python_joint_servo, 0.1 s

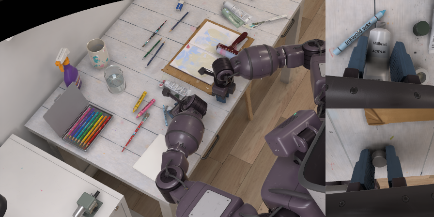R joints 54 67 -32 107 -112 91 -141, 637 -325 15, 1 0 -100, 7 -100 0, 21. L joints 97 15 -74 70 -150 69 77, 765 -170 28, 65 -12 -75, -16 -99 2, 35. Torso joints 129. Camera 46 740 1683, 38 -44 -81, -84 -53 -10
right.servo_j([0.943, 1.167, -0.567, 1.866, -1.947, 1.589, -2.456])
right.gripper.move(0.021)
left.servo_j([1.691, 0.254, -1.293, 1.222, -2.609, 1.205, 1.347])
left.gripper.move(0.035)
torso.move(0.129)

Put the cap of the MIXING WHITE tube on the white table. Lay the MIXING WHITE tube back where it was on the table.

right.servo_j([0.942, 1.165, -0.569, 1.863, -1.949, 1.587, -2.457])
right.gripper.move(0.041)
left.servo_j([1.690, 0.253, -1.293, 1.220, -2.609, 1.203, 1.347])
left.gripper.move(0.049)
